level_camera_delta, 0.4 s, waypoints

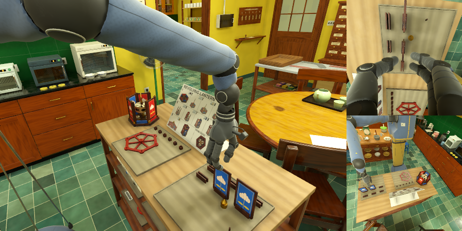R 157 497 593, 0 100 -1, -81 -1 -59, 28, tips 0 -26 176, 15 24 178, -15 24 178. Base. Camera 679, -2 45 89, 100 5 0

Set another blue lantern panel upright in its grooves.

R503540502500501500494t500504500i500497500m500497500 B500501500
